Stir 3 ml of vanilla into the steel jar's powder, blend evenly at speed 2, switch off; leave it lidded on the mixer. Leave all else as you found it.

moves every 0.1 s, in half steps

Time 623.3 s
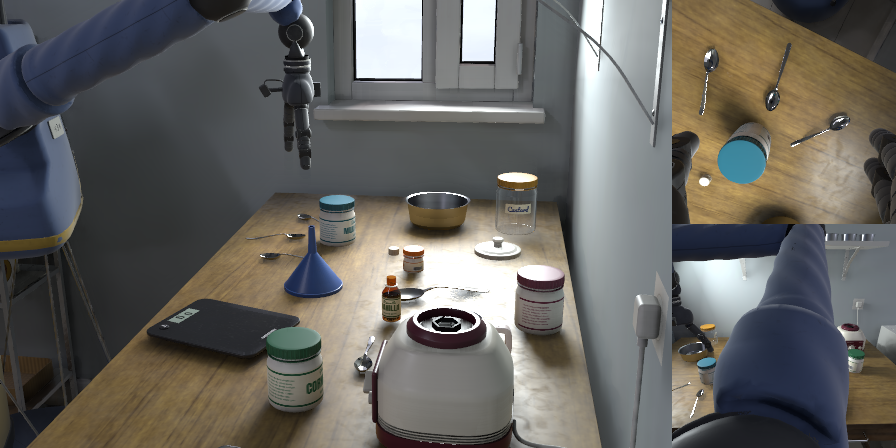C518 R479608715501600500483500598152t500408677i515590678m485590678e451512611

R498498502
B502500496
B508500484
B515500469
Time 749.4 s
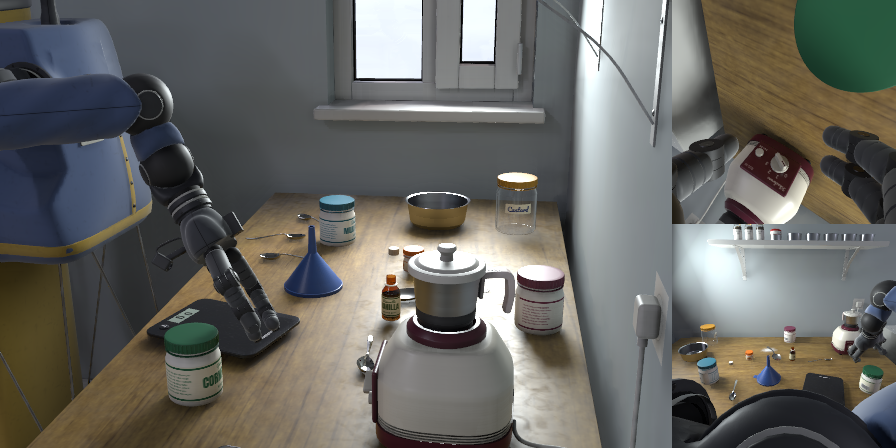C518 R472625522549574454502551586075t500447677i515544678m485545678e335549512

R563526484437478514500t500512500i500488500m500488500e608476507
R561526485439478513500t500512500i500488500m500488500e604484510
R561524487441478513500t500512500i500487500m500487500e591492512
R555524486446478512500t500512500i500487500m500487500
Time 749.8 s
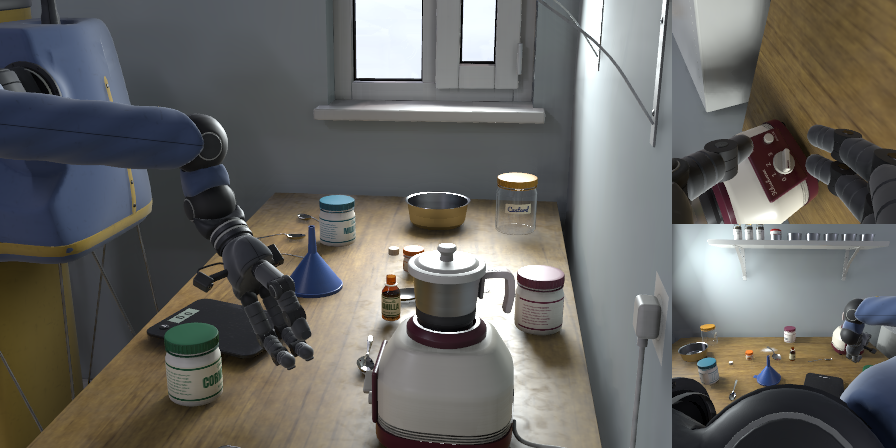C518 R487631518552555434482582554047t500461677i515529678m485530678e358544515

R547520487454482511500t500512500i500494500m500494500e546532503
R536518489462484508500t500512500i500495500m500494500e519552493
R525514494471488506500t500502499i500497499m500497499e497550491
R515508496479492503500t500508497i500491497m500490497e491530494
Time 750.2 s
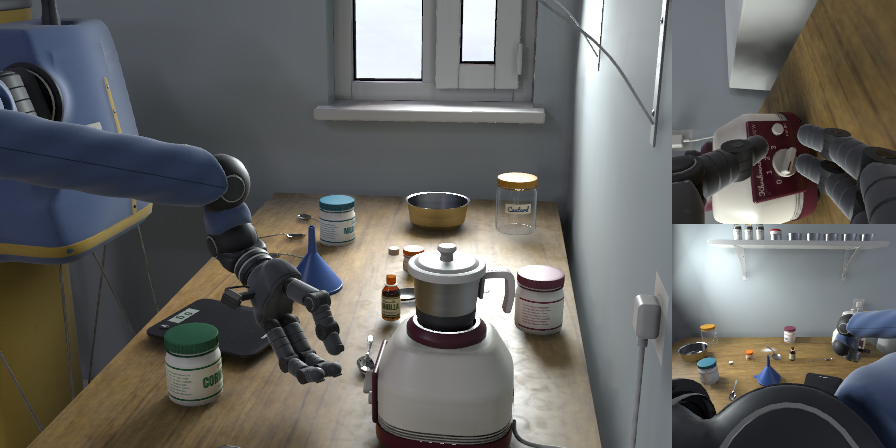C518 R496635515556539427471592527025t500474676i515521678m485522678e365551515

R508500501488494500500t500502499i500498499m500498499e489512494
R501498504t500511497i500494498m500493498
Rt500516494i500490496m500490496
R497496504500500500500t500498501i500503501m500502501
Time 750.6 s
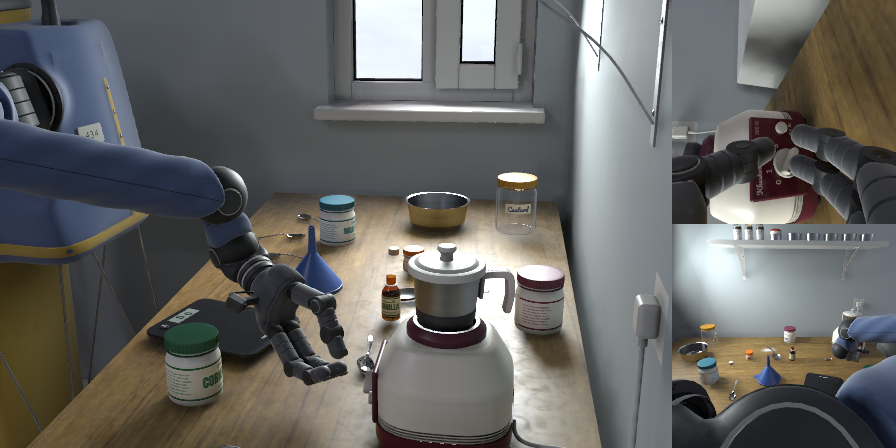C518 R497635515558535426470593521008t500484673i515514675m485514676e364553514

Rt500501501i500500501m500499500
Rt500491505i500509503m500509503
Ri500505502
Rt500496502
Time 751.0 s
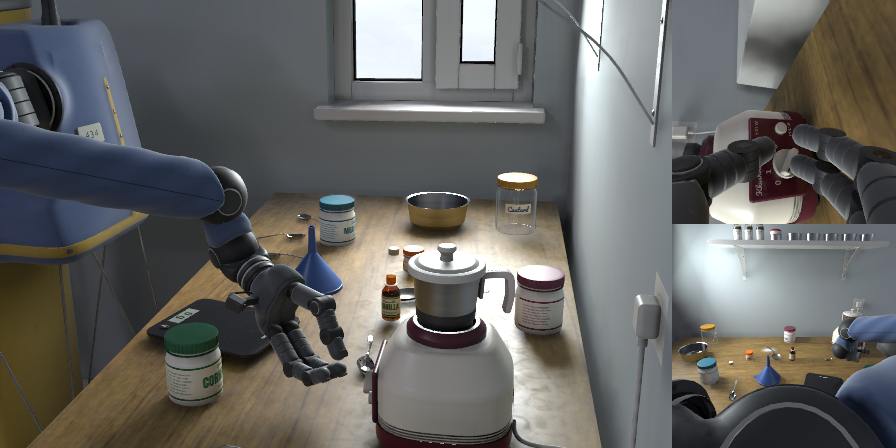C518 R497635514558535426470593521016t500479676i515518677m485518677e364553514

Rm500502501
hold
hold
hold
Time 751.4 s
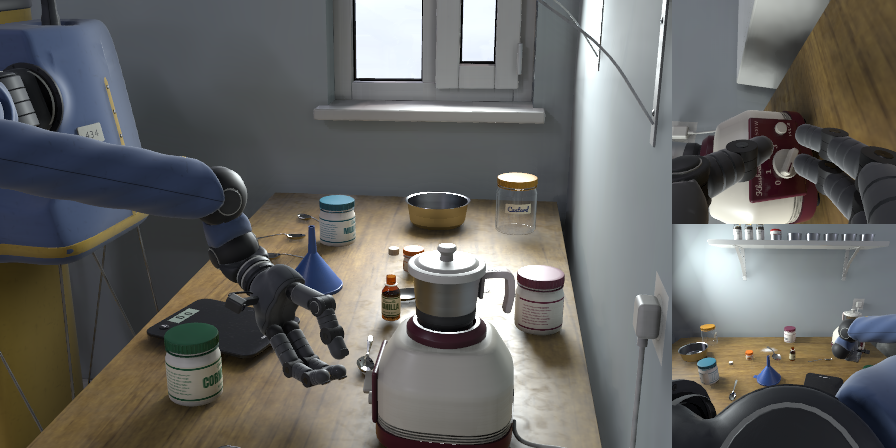C518 R497635514558535426470593521020t500478676i515520678m485520678e364553514

hold
hold
R517506505
R534514503
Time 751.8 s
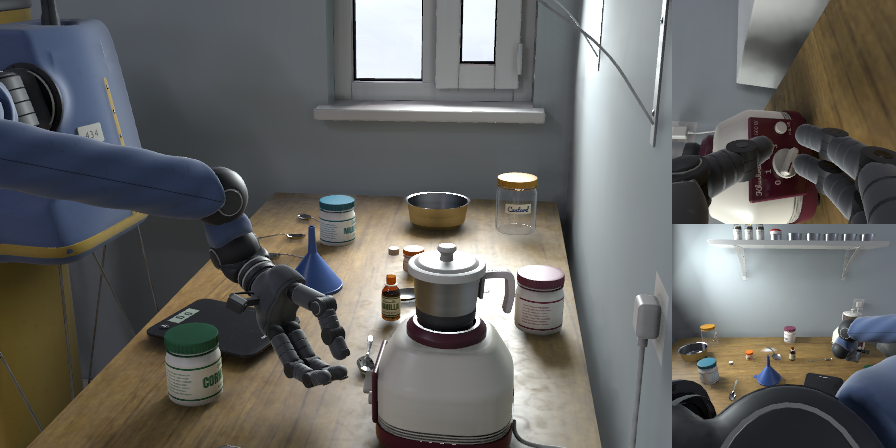C518 R498636515558535426470593521020t500478676i515520678m485520678e366553515

R534516503
R524510500
R520508501
R516508501
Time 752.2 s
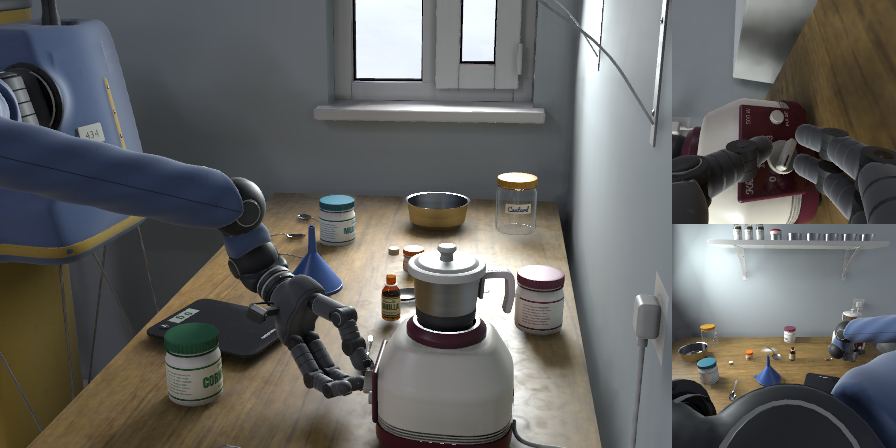C518 R505640514558535426470593521020t500478676i515520678m485520678e372553516

R510506502
hold
hold
hold
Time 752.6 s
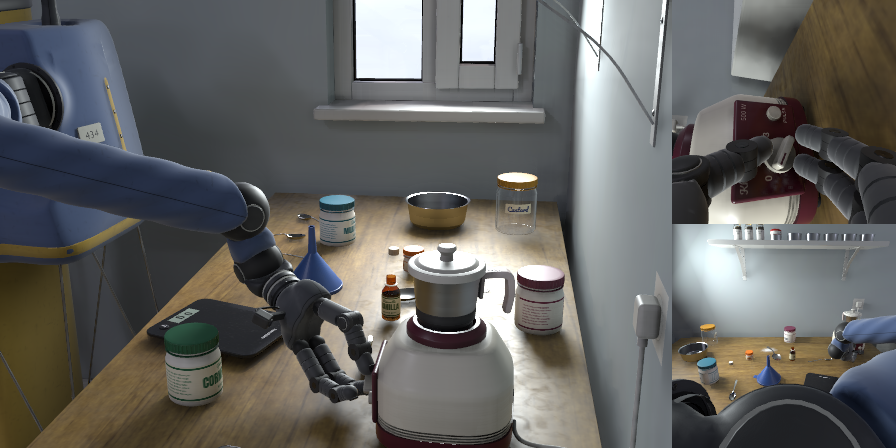C518 R506641514558535426470593521020t500478676i515520678m485520678e373554516

hold
Rt500504500i500496500m500496500
Rt500505500i500495500m500495500
Rt500505500i500495500m500495500
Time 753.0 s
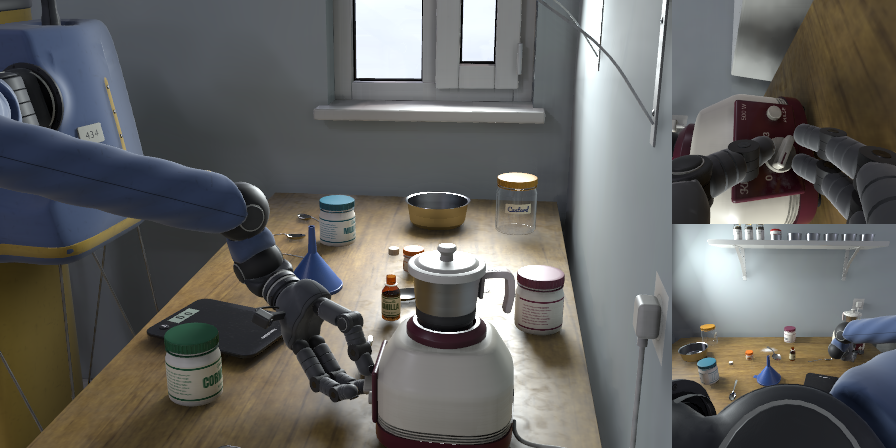C518 R506641514558535426470593521014t500481677i515517678m485518678e373554516

Rt500505500i500495500m500495500
Rt500505500i500495500m500495500
Rt500499500i500495500m500495500
Rt500499500i500494500m500499500
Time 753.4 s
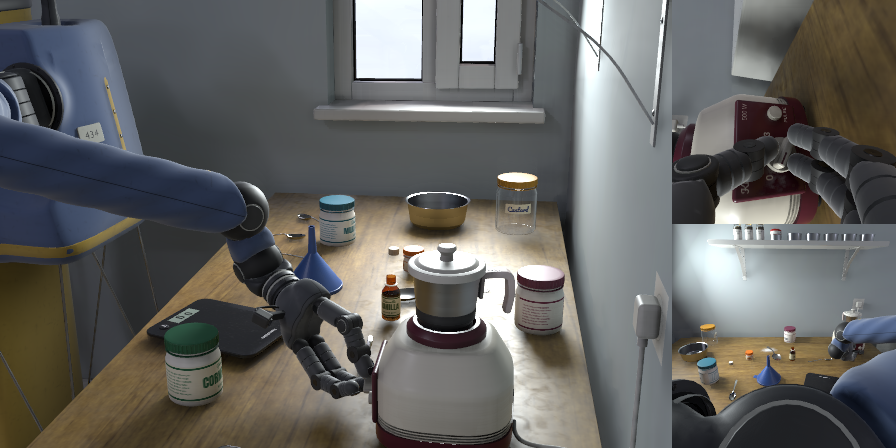C518 R506641514558535426470593521007t500484677i515512678m485514679e373554516

Rt500502499i500499500m500498499
Rt500508498i500497498m500495498
hold
hold
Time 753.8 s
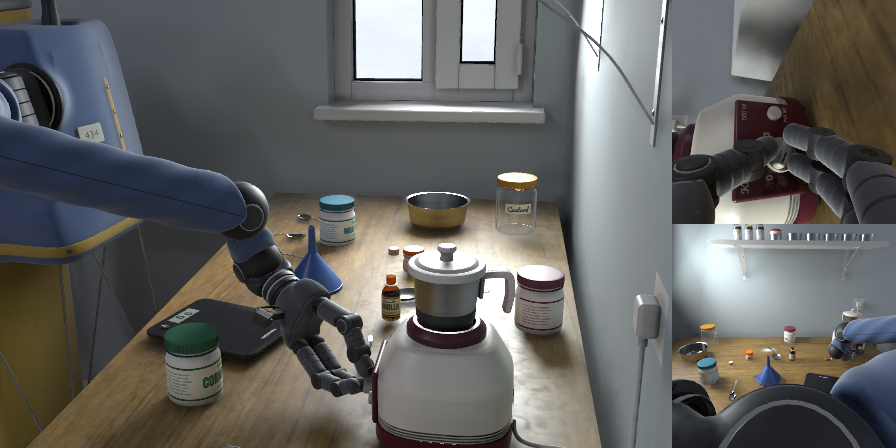C518 R506641514558535426470593521005t500484677i515508677m485514679e373554516

hold
hold
hold
hold
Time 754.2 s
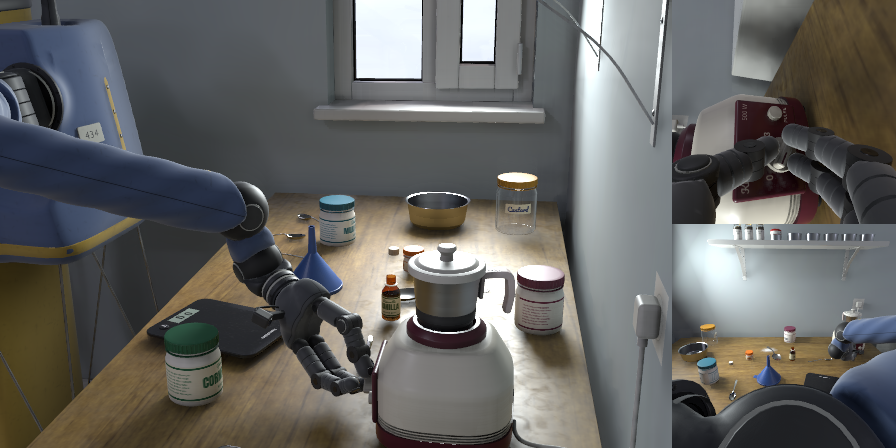C518 R506641514558535426470593521004t500484677i515507676m485514679e373554516

hold
hold
R497498504
R495498503
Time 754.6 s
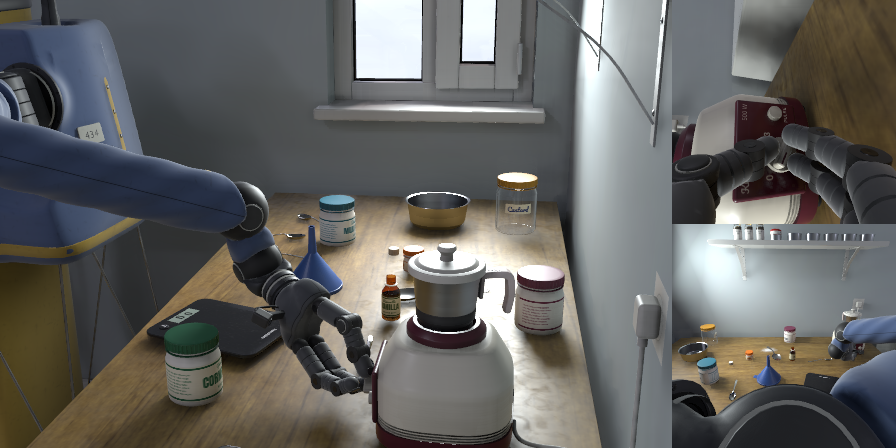C518 R506641514558535426470593521004t500484677i515507676m485514679e373554516

hold
Rt500506497m500496498
Rt500507497i500499500m500495498
Rt500508497
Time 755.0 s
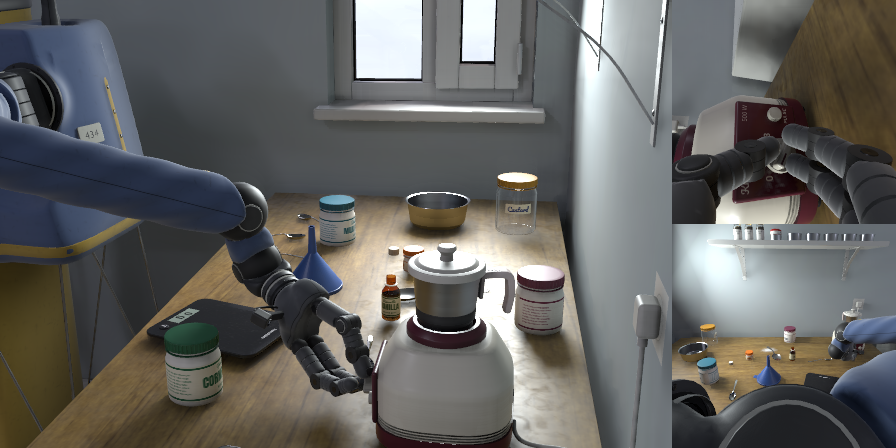C518 R506641514558535426471593521002t500485677i515507676m485512678e373554516

Rt500509496i500498499m500494497
Ri500498499
Rt500507497i500497499m500492497
R497496506t500508497i500497499
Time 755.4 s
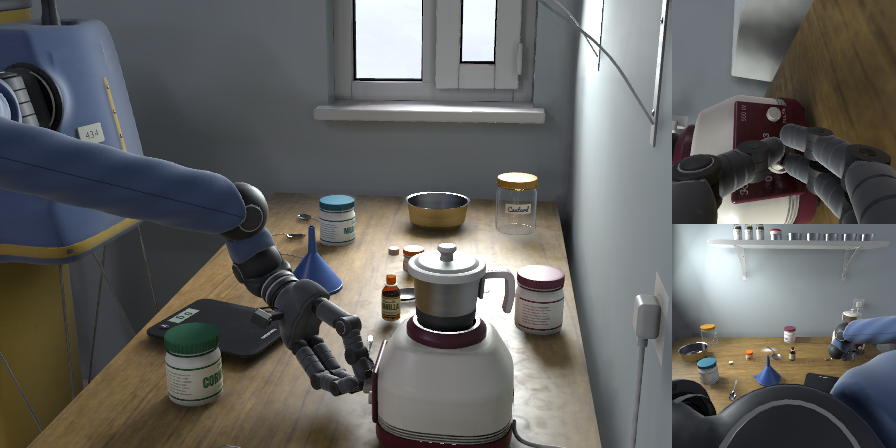C518 R506641514558535426470593521000t500489675i515505676m485511677e373554516

Ri500497499m500492497
Rt500509496i500497499m500491497
Rt500510496i500497499
Rm500490496
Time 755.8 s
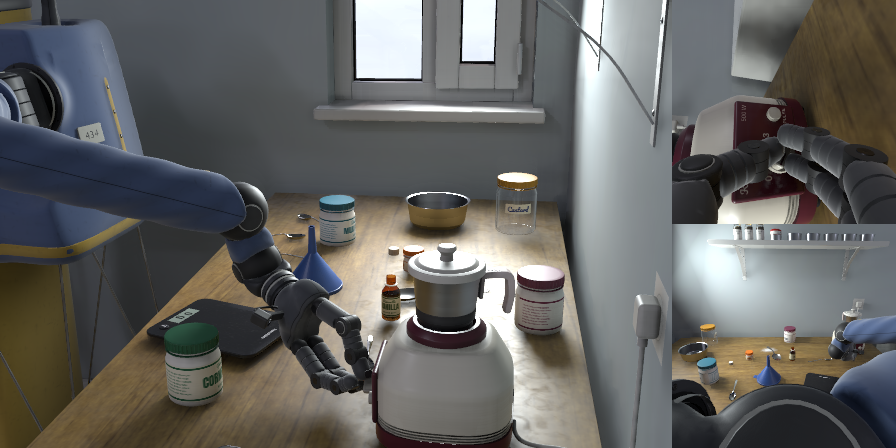C518 R506641514558535426470593521000t500489676i515503675m485511678e373554516

R497496504504500499500
R497494504512500498500i500497499e471510493
R498494502521500495500e455522487
R498492502532500493500t500510496m500489496
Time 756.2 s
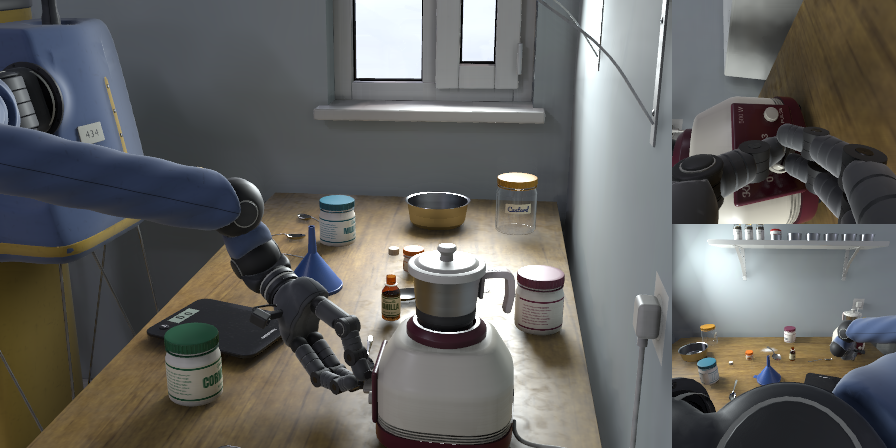C518 R506641514558540429472591529000t500489676i515503675m485511678e368556515

R496492499538498492500
R498490500542498492500
R496490497542498492500
R498492498542500490500i500497499m500487495
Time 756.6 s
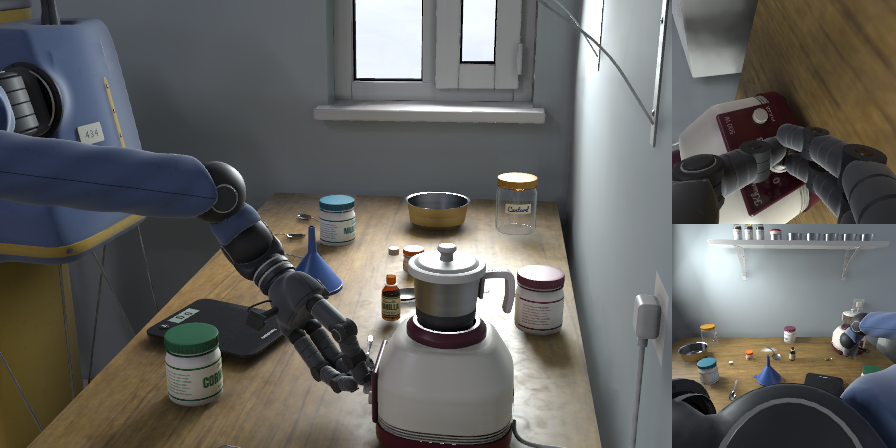C518 R505641513561556444477580555000t500490676i515503675m485512679e356557513

R498492498542500490500e446508494
R498492498542498492500e452504495
R498492498544498493500
R498492498544498491500
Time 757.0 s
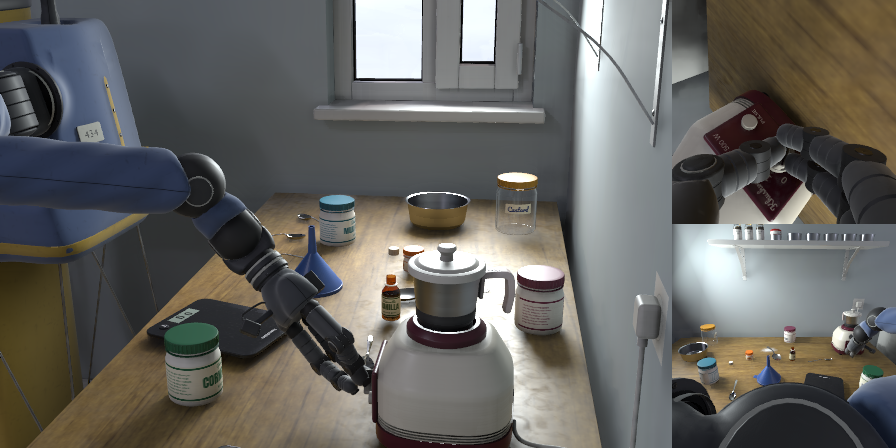C518 R505640512565567463481561577000t500490676i515503675m485511679e346558511

R496494497542500490500
R497494495540500492500
R499494496540498492500
R499494496542498490500t500510496i500496499m500487494
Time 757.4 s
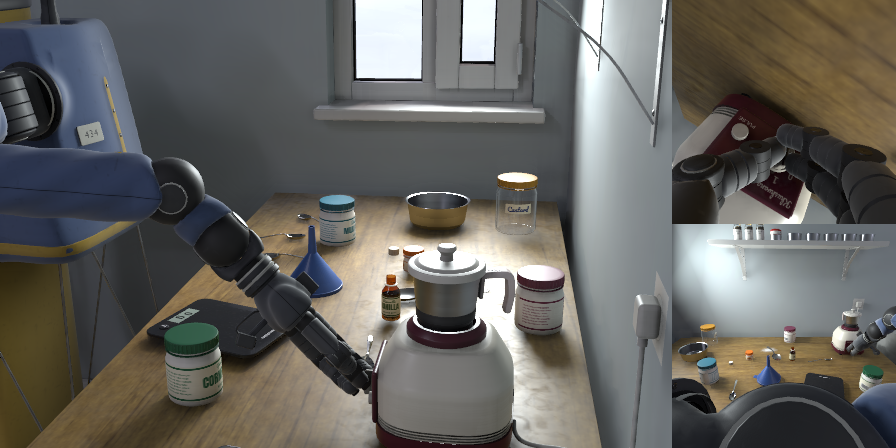C518 R505641512569571485484535592000t500490676i515503675m485511679e338562511

R497496495542500490500
R496496497542500490500
R498496498538500492500
R498496498532498493500e492506501
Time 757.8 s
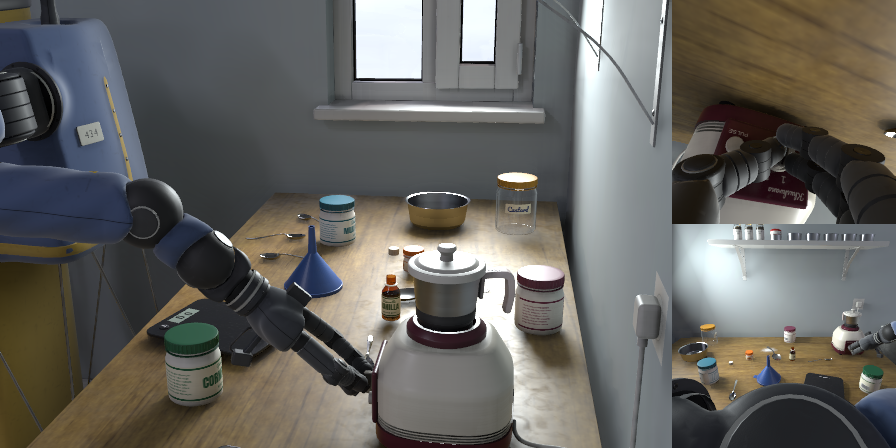C518 R505641511573568506486506599000t500490676i515502676m485511679e333565511

R498496500523498494500i500496498m500486494
hold
Rt500506498i500498499m500492497
R499494504500500500500t500501500i500499500m500499500
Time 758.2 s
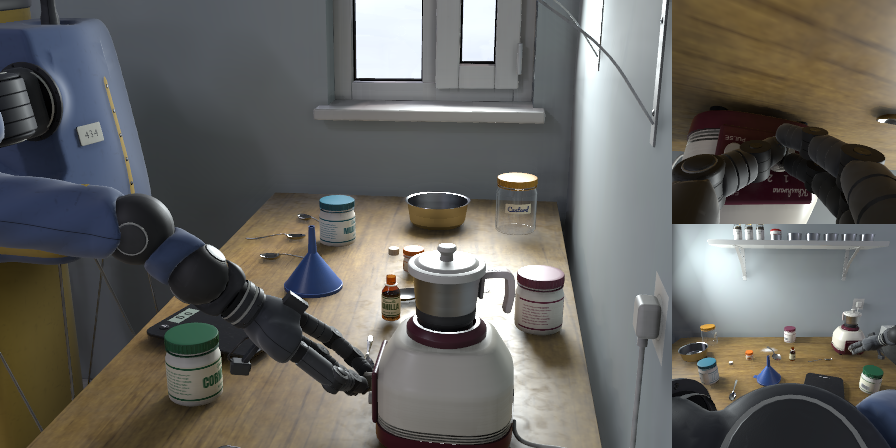C518 R505641511575565514485496599000t500490676i515502676m485511679e332565511

Rt500499500i500501500m500502500
R500494502t500498500i500503500m500503500
Rt500497499i500504500m500504499
Rt500494500i500510501m500506500
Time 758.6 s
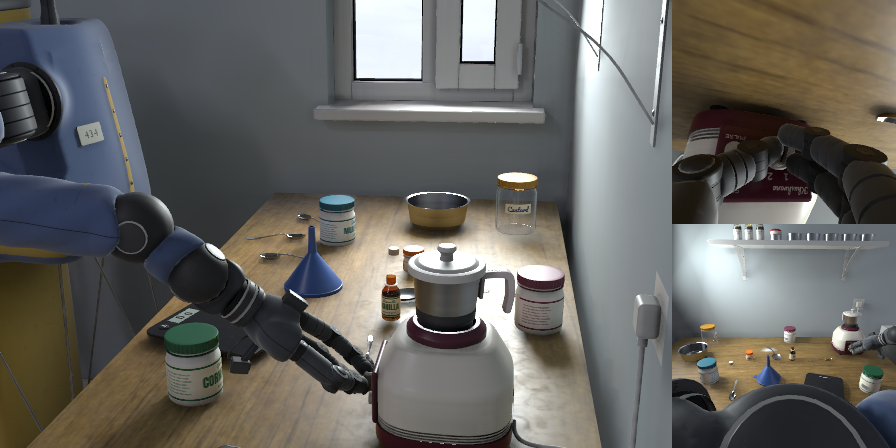C518 R505641511575565514485496599000t500487677i515504676m485513679e332565511

Rt500489500i500514502m500508500
Rt500488500i500513502m500506500
Rt500495500
Ri500504500
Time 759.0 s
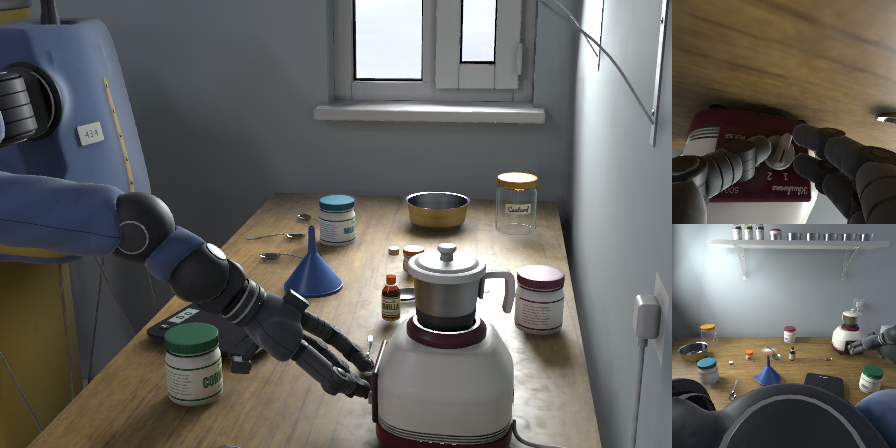C518 R505641511575565514485496599021t500475676i515518678m485520679e332565511

Rt500502500i500502500
Rt500502500
hold
hold
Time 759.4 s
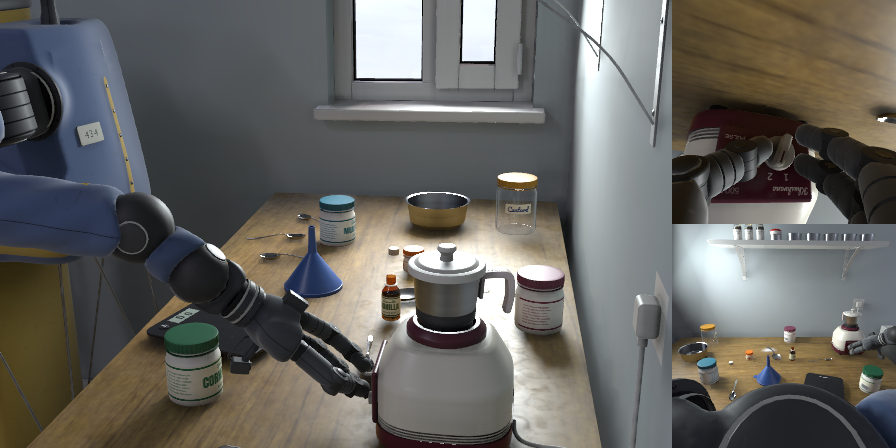C518 R505641511575565514485496599020t500478676i515520678m485521679e332565511

hold
hold
hold
hold
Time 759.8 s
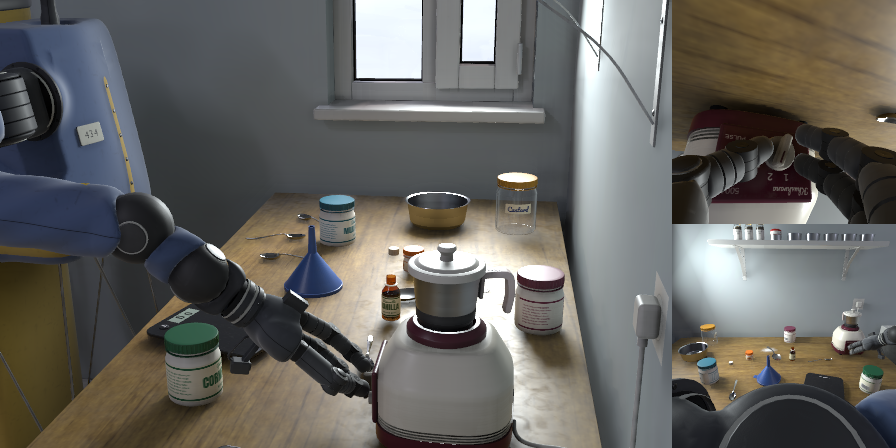C518 R505641511575565514485496599020t500478676i515520678m485521679e332565511

hold
hold
hold
hold
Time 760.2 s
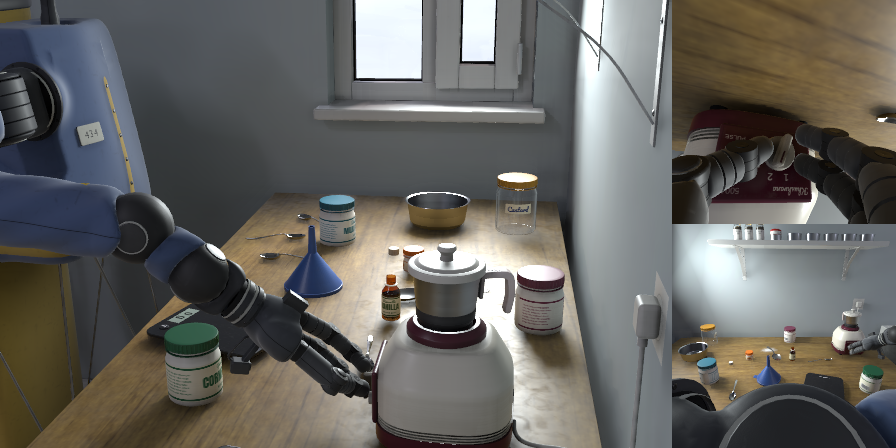C518 R505641511575565514485496599020t500478676i515520678m485521679e332565511

hold
hold
hold
hold
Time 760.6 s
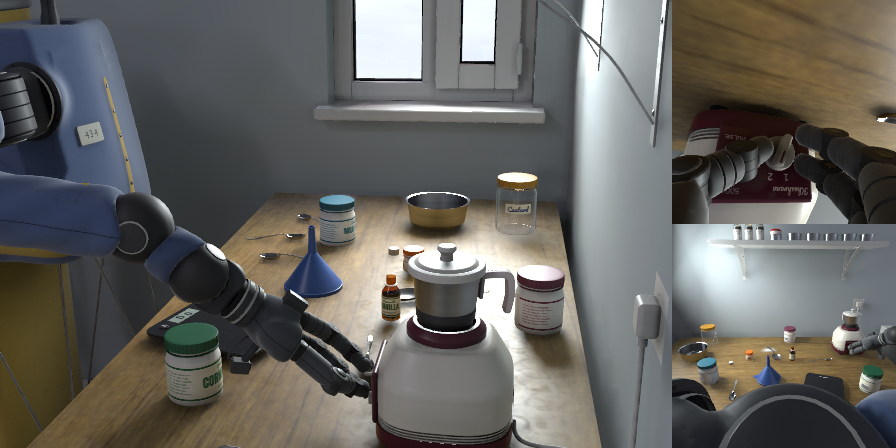C518 R505641511575565514485496599020t500478676i515520678m485521679e332565511

hold
hold
hold
hold
